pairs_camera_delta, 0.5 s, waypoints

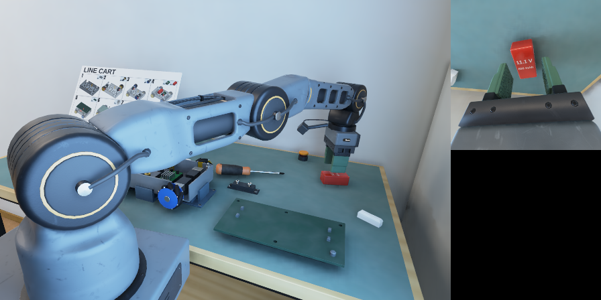R 307 39 789, -4 94 35, 5 -35 94, 50. Base. Camera 362, 3 -93 -35

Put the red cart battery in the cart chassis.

position x=+4 y=+12 z=+2 | base forward=+0 left=+0 turn_left=+0.0
